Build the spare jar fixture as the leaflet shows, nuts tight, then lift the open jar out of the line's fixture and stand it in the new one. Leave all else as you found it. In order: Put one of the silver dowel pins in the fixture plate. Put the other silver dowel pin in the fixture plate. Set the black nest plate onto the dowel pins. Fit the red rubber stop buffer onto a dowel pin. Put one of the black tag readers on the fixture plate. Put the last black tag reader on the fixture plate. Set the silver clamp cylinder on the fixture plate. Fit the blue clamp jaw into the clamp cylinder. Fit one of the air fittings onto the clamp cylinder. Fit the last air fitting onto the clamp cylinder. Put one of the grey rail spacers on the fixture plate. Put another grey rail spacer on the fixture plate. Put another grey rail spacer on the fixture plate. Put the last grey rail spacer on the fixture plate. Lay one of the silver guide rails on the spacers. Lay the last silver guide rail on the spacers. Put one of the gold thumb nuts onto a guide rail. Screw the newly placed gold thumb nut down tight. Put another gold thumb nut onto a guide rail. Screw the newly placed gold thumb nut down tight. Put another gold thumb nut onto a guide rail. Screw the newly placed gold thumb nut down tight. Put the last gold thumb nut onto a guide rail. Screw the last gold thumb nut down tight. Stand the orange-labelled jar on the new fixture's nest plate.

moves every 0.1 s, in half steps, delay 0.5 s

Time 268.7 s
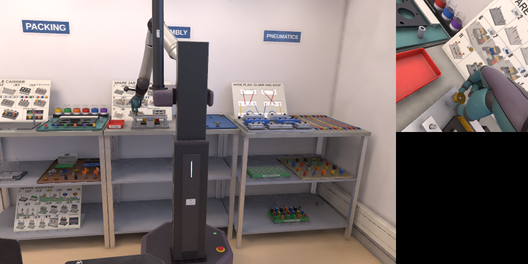C515 R399601737500600500446500584009t515530625i515565625m506544573r490540565l479539558e442468694

hold
Rm500500497r500501497l500501498
R502500498500506500500
R502500498500516500500m500500497l500501498
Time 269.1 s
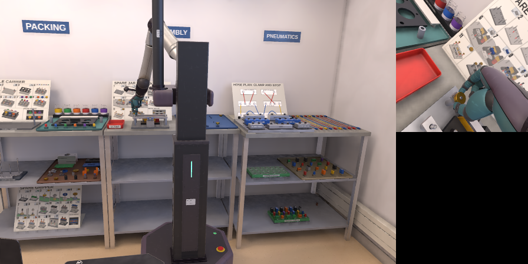C515 R399601737500600500446500584008t514530624i515564625m506544569r490540561l479539555e442468694

R502500498500528500500m500501498r499501499
R502500498500534500500
R502498498500534500500
R502498498500526500500m500500499r500502499
R502498498502520500500
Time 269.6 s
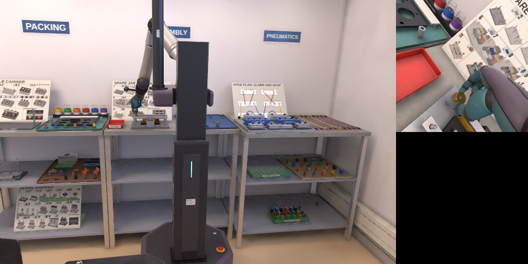C515 R399601737500600500447500585009t514530624i515564625m507544565r490541557l479541552e441468693

R502498498500498500500
R504498499500492500500t509528489
hold
hold
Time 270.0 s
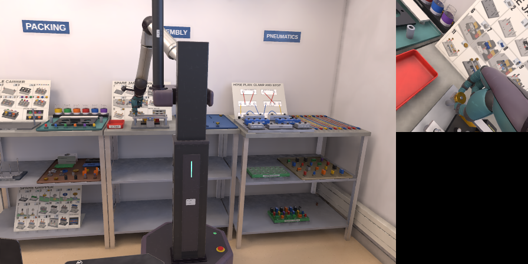C515 R399601737500600499462500593009t512531624i516564625m507545563r490541557l478542551e432468685

R502498498
Rt510533485i505469486
R502498498500508500500t511539480i507464481
R502500500502516500500t511540480i507463481
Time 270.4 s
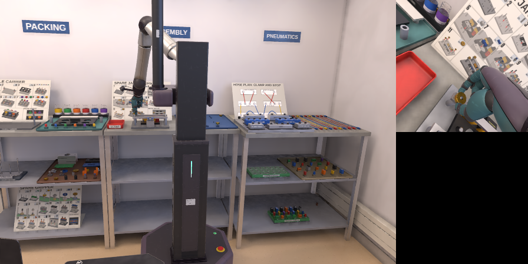C515 R399601737500600499463500593009t512531624i516564625m507545562r490543556l478542551e433468685

R502500500502522498500
R504500501502526498500t512540479
R504500499500526498500
R504500499500526500500
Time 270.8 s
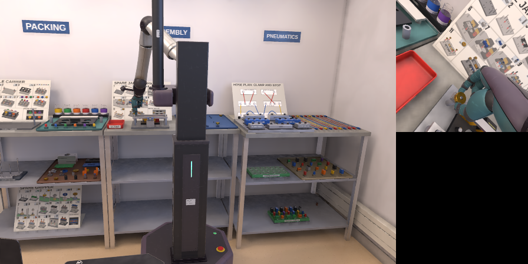C515 R399601737500600499463501593008t512531624i516564625m507545562r490543556l478542551e433468685

R508504499500522500500
R510508498498518498500
R512508498498514498500
R510506498500512498500
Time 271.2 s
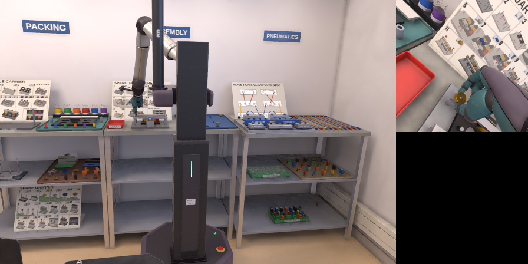C515 R399601737500600500473500596008t512531624i516564625m507545562r490543556l478542551e425470677

R506502499500510500500
R502498498502508502500
R504500499500498500500t513540479
hold
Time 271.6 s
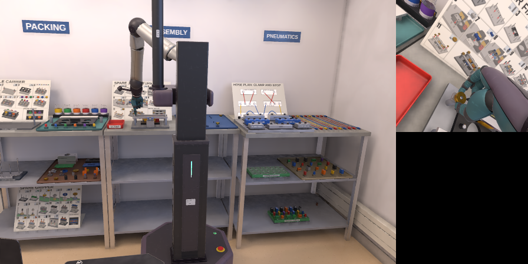C515 R399601737501600499484501599008t512531624i516564625m507545562r490543556l478542551e417474666

hold
R508500499
hold
R504498499t505539480
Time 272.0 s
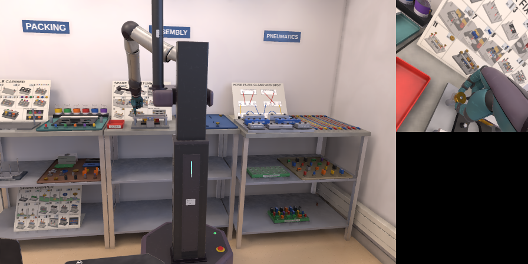C515 R399601737500600500488500599008t511531624i516564625m507545562r490543556l478542551e413478659

hold
Rt496527485i508464480
Rt494508496i507468482
R508500485
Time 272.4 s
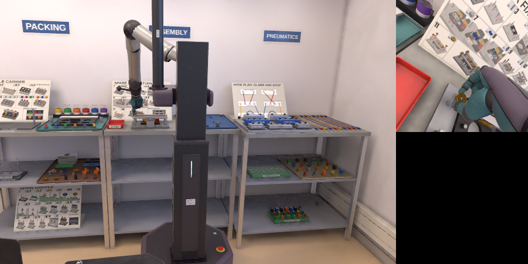C515 R398601737501600500486501599007t519532624i515563625m507545562r490543556l478542551e416476663

Rt494509495
Rt496510494i507467480
Rt495505497i505472485m500500502r500500501
R512502486t492487505i502490496m500499505r500500503l501498502
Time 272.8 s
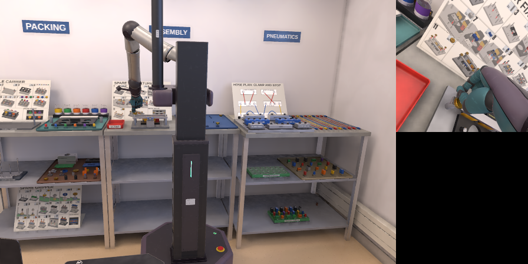C515 R398601739501600500486500599000t526559613i516556623m507545562r490543556l478542551e414477661

Rt490468509i498510502m500499509r500498507l500499505
Rt490464509i498515503m500499506r500498508l501498507
Rt490464509i498515502l500499505
Rt488463509i499509501m500500502r500499503l500499504
Rt487462508i499502500
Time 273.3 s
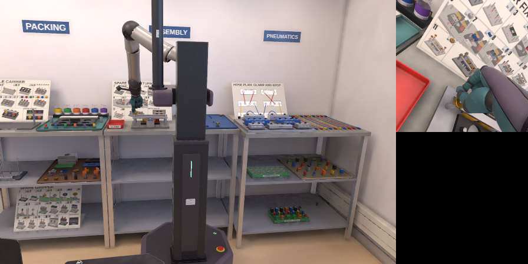C515 R398601739501600500486500599000t526559614i517557624m507544563r490543557l478541551e414477661

Rt488461506i500499500m500500502
Rt487462505m499500502r500500501
hold
Rt487466503m500501502
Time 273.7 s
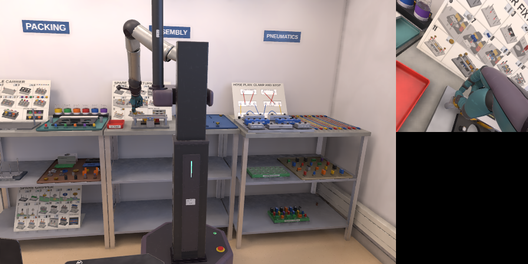C515 R398599738500600501487499599000t522544617i515572627m507543570r490541565l479539558e416475662

Rt487466503
Rt487466502
Rt487466502
Rt488466501
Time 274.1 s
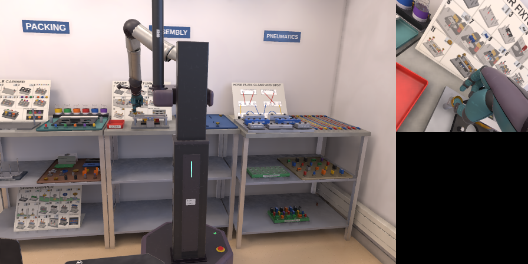C515 R398598739499600500487499599010t519533620i514573627m506543573r490540566l478539560e415475661

R503514492t497489500
R502488500t507516501
R504476499t509517502i500503500
R521464507t507506500i501493498m500500499r500500499l501500499
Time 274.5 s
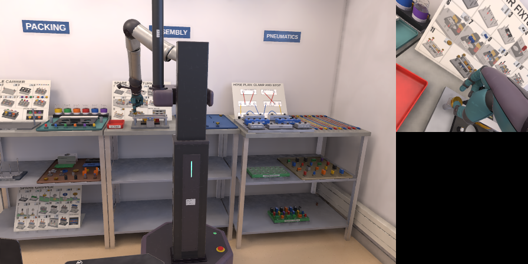C515 R398598739499600500487500599015t516529622i515573627m507544574r490540566l478539560e415476661

R549454522t503499499i500503500m499500500r500500499l501500500e550444544
R586456544t501503499r499500500e593422605
R614470560r500500501
R631482569
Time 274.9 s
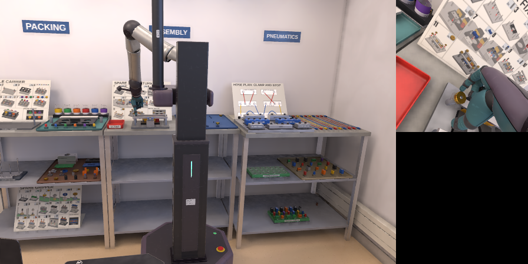C515 R399601737501600499486501599033t510510625i515573627m507544574r490540566l478539560e415476660

R640490576t500502500
R648492579
R652494580502498502500
R656496581
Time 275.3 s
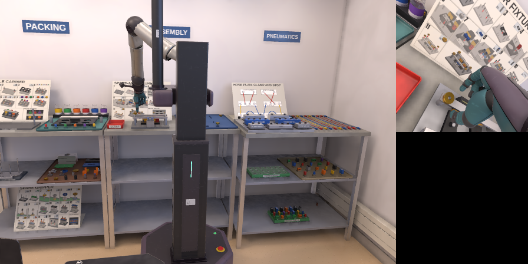C515 R407595741501600499486501599029t515515624i515575627m506544574r490540566l479539560e426466672

R657496581
R657498583
R657498581
R657502581
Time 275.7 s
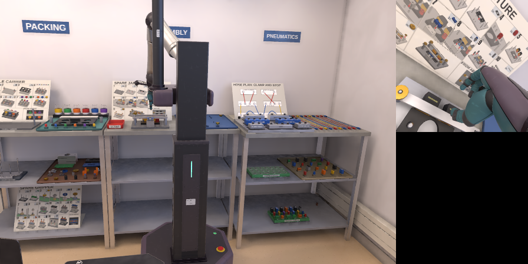C515 R429593754501600499486501599027t515518624i515576627m506544574r490540566l479539560e450461694

R659510581
R650526576
R629546567
R598558548
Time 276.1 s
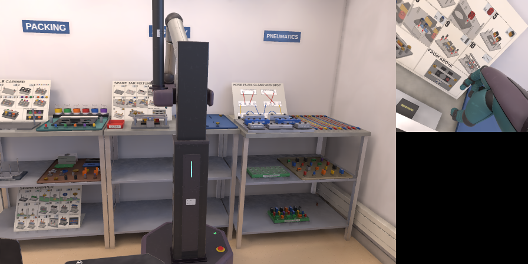C515 R454593767501600500485500599027t515518624i515576627m506544574r490540566l479539560e474462706

R560556530502500502500
R530544513
R512526504
hold
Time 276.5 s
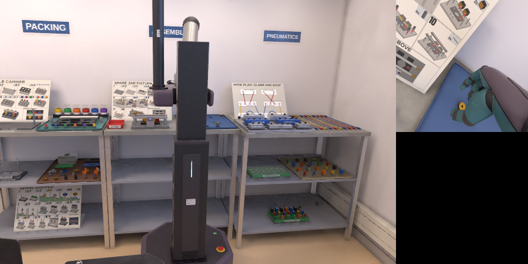C515 R478596780501600499485501599027t515518624i515576627m506544574r490540566l479539560e497468712

hold
hold
hold
R500504498
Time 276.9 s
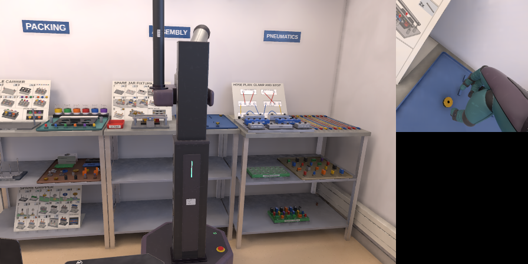C515 R488604785500600500485500599027t515518624i515576627m506544574r490540566l479539560e506476715

R500512498
R500526498
R500540498
R501550496
R500550498
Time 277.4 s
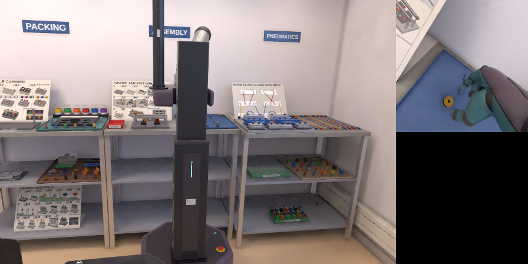C515 R488605785500600500485500599027t515518624i515576627m506544574r490540566l479539560e507477716

R500542498
R500530498
R500516498
hold
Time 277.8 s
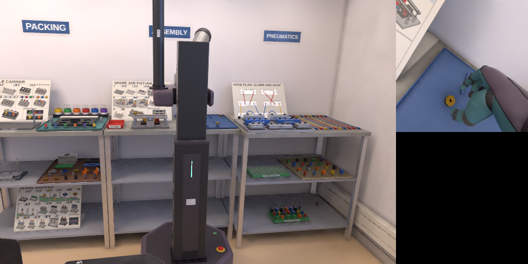C515 R488610785500600500485500599027t515518624i515576627m506544574r490540566l479539560e507481718

R500502498
Rt500505500i500489500
hold
Ri500488500
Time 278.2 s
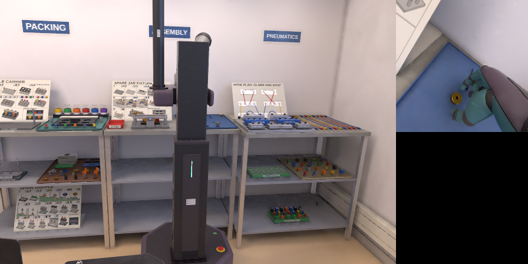C515 R488616785500600500485500599027t515518624i515576627m506544574r490540566l479539560e508486720

R500500498t499504500i500489500
Rt500504500i501489499
Rt500504500i500496499
Rt500502500i501490498r500500499
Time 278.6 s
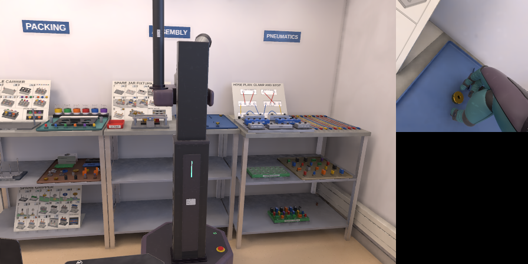C515 R488617785500600500485500599022t515520624i515571627m506544574r490540566l479539560e508487720

Rt501508498i502486497m501500498r500500498l500501498
Rt501513497i503481495m501500497r500500497l500500497
Rt501515496i503482493m500500497r500500497l501500497
Rt502516496i503483494m500500497r500500497l501500497
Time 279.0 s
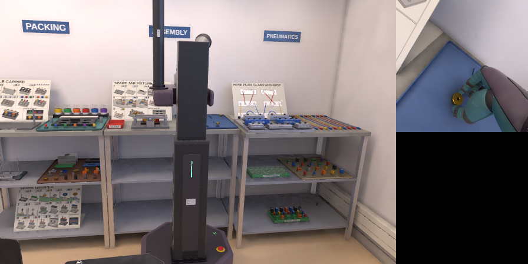C515 R488617785500600500485500599013t515524625i515560627m506544574r490540566l479539560e508487720

Rt502514497m500500497r500500497
Ri503485495m500500497r500500497l500500498
Rm500500497r500500497l500500498
hold
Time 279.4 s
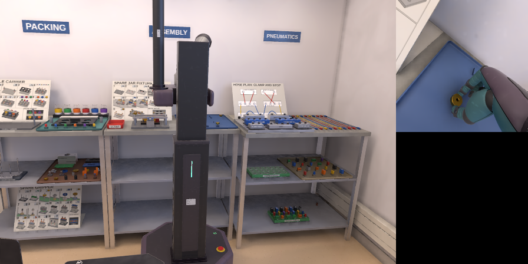C515 R488617785500600500485500599012t515523625i516557627m506544572r490540564l479539558e508487720

Rt501515497m500500497r500501497l500501498
hold
Rt502515497m500500497l500501498
hold
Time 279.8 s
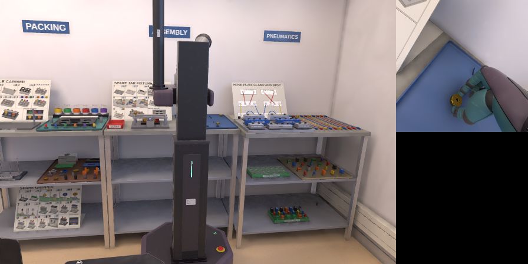C515 R488617785500600500485500599012t515523624i517557627m506544568r490540560l479539555e508487720

Rm500501498r499501499l500501499
hold
R500496498
R500486498t503515497r500502499
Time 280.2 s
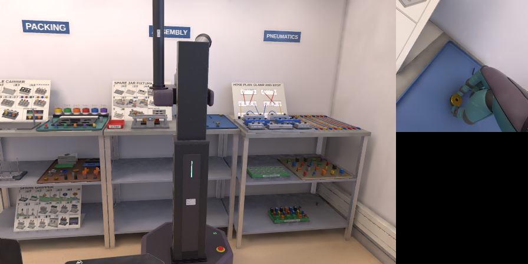C515 R488617785500600500485500599012t515523624i517557627m506544565r490541557l479540552e508487720

R500468498
R498436498
R493406493
R468386473
R439386452
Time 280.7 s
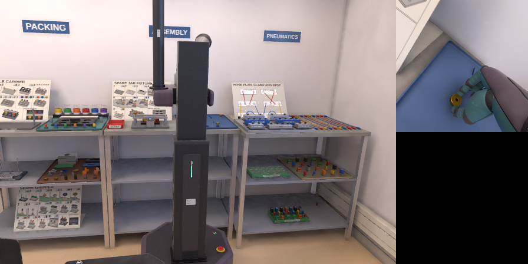C515 R488617785500600500485500599013t516523625i517557627m506545563r490542556l478541551e508487720

R404412427
R383444409
R370472397e379448461
R367488392
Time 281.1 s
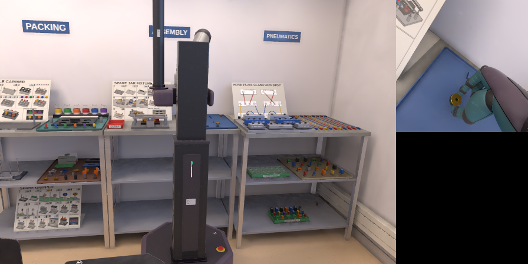C515 R486605784500600500485500599013t517523625i517557627m506545563r490543556l478541551e505476715

R367494392
R365498390
R365498390
R365498390
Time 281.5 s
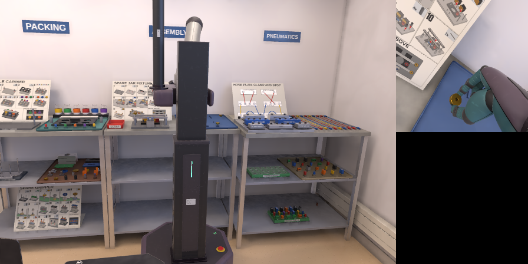C515 R469593772499600500485500599013t517523625i517557627m506545563r490543556l478541551e489463708

R365498392500498498500
R365498392
R365498392e386500412
R367498392e397504409
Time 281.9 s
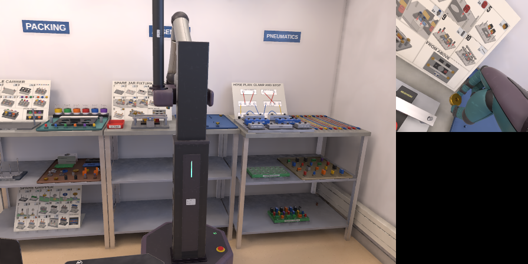C515 R447593755499600500485500599013t517523625i517557627m506545563r490543556l478541551e468459701

R376500400e412506414
R391502408e425510422
R418508431e446514445
R447510453e463514466
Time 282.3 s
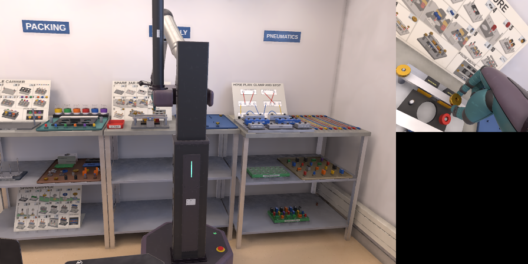C515 R425593738500600500485500599013t517523625i517557627m506545563r490543556l478541551e448458688

R472508473
hold
hold
R501500496
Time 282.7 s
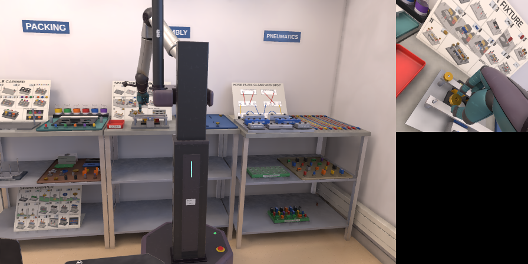C515 R407593724500600501484500599013t517523625i517557627m506545563r490543556l478541551e436459676

hold
hold
hold
hold
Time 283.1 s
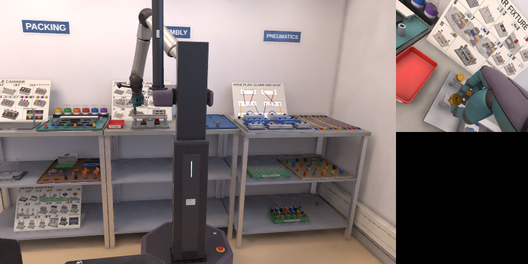C515 R403594721500600500484500599013t517523625i517557627m506545563r490543556l478541551e433460674

R504500499
hold
hold
Rt502515496i501486495l500501500
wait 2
R505500505497500504500
R506502511
R508502511497500504500
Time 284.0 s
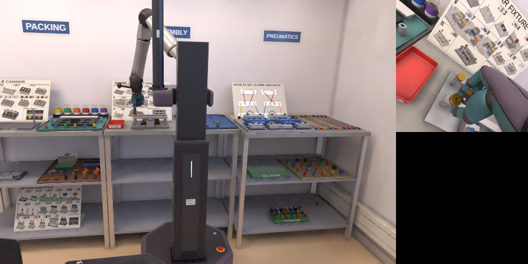C515 R403595721500600500484500599013t517523625i517557627m506545563r490543556l478541551e433460674

hold
R504500503
hold
hold
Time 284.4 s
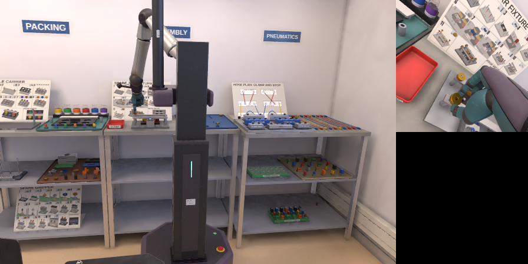C515 R403595721500600500485500599012t518524624i516557627m506545563r490543556l478542551e433460675

Rt499514497i502485495
hold
R503500496
R503502496500500502500
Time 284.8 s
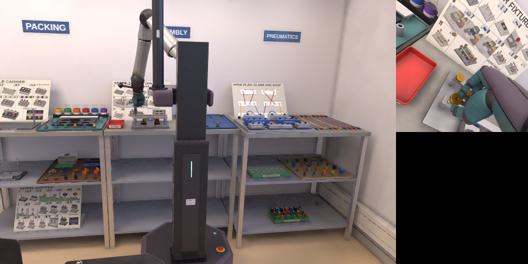C515 R404595722499600499485501599012t518524624i516557627m506545563r490543556l478542551e434461676

R503504496
R502508498
R502510498
R502510498
R502510498
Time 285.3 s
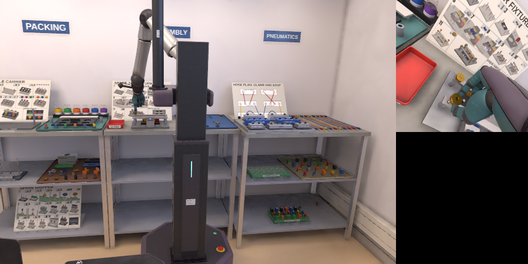C515 R404596722498600499485501599012t517524624i516557627m506545563r490543556l478542551e434461676

R502510498
R502512498
R502512498
hold
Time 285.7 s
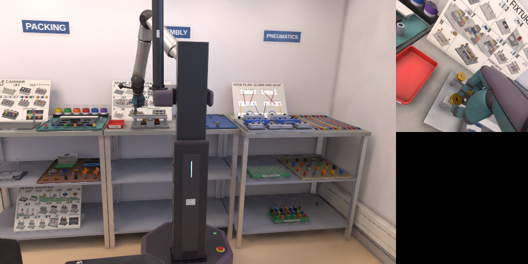C515 R404597722498600499484501599012t517524624i516557627m506545563r490543556l478542551e433462678

hold
R504500499t500515496
hold
hold
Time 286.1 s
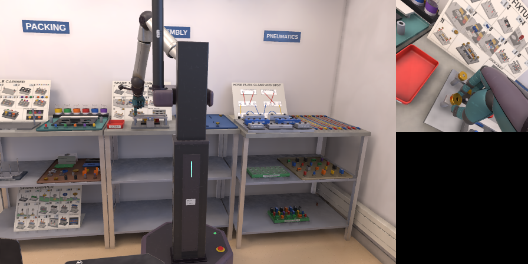C515 R404599722498600499485501599012t517524624i516557627m506545563r490543556l478542551e433463679

Rt499511498i502488497
Rt500504499i501496499
R504498499t500499500i500501500
Rt500497500i500503500
Rt500496500i499507500
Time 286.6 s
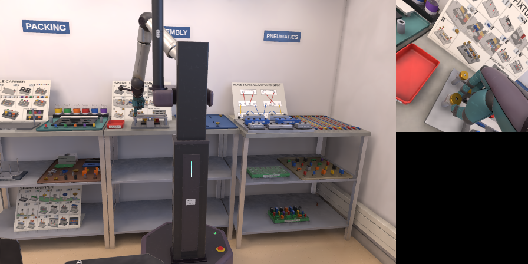C515 R404600722498600499484501599012t517524624i516557627m506545563r490543556l478542551e432464679

Rt499492500i499519498m500499505r500498504l501498503
Rt498495500i498521496m500499506r500499503l500499503
Rt498501500i499511497m500497505r500498506l500499504
Rt499506500i500500499m500500506
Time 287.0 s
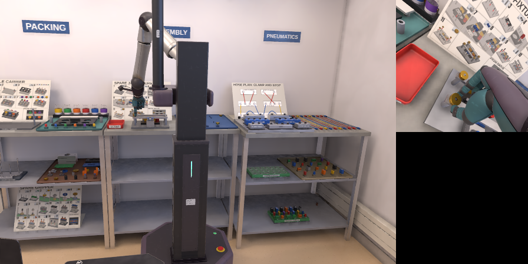C515 R404600722498600499485501599014t517522624i516557627m506545563r490543556l478542551e432464679

Rt500507500i501495501m500500505r500500504l501498504
Rm500501504r500500502
Rr500500502l501499503
Rm500500501r500500502
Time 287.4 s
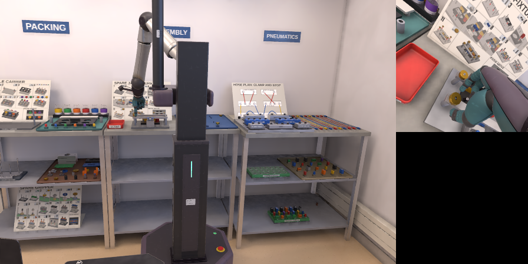C515 R404600722498600499485501599028t516516624i514576624m506543568r490542560l478541554e432464679

Rr500500502
Rr500499501
R502500498502500498500t499500500r500499501
R504502501503500496500
R512502516
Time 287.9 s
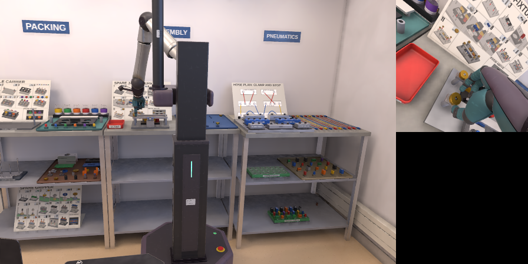C515 R404600722498600499484501599019t516523624i515571625m506543574r490541565l479539559e432464679

R518502529503500496500
R503502521t500501500
R478500501
R451500488t501503500
R438498484t504503500
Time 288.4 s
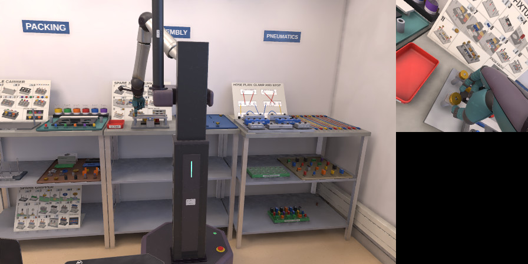C515 R404600722499600499484500599020t515522624i515571625m506543574r490540566l479539559e432464679

R454498457t509505500
R484498431t513510500
R523500441t506508499
R547498471t500501500
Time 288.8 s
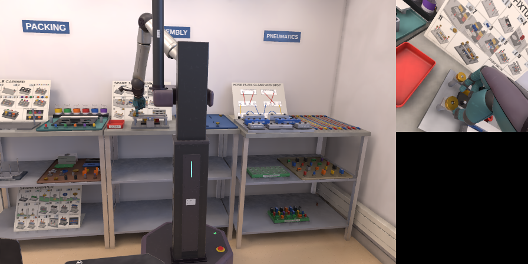C515 R403601725501600500485500599022t508520624i515571625m506543574r490540566l479539559e430465678

R563498498t498499500
R571500509t497498500i499497500
R553500537
R515498563i499491499
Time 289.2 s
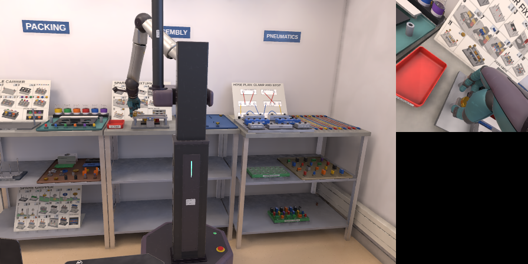C515 R398601717500600500484500599017t518525624i515571625m506543574r490540566l479539559e428465674

R477498555i500497499
R458500524i500500499
R443500499i500501500e468514469
R437498488t503501500e467514465
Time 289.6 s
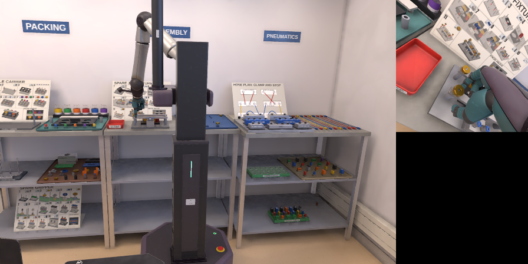C515 R407601718500600500484500599019t515524624i515572626m506543574r490540566l479539559e431464677

R454496458t508504500e474504460
R484496433t511509500e486492459
R525498441
R549498473t500501500
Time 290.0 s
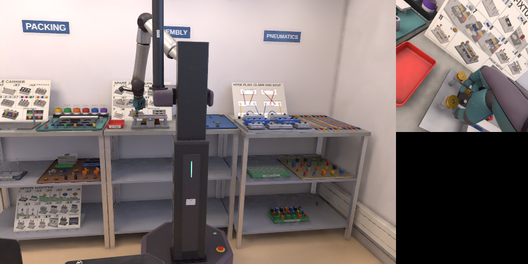C515 R403601724501600500485500599021t508520624i515570625m506543574r490540566l479539559e429466677

R563498496
R572500507t498499500
R551500534i499492499
R515500563i500491499
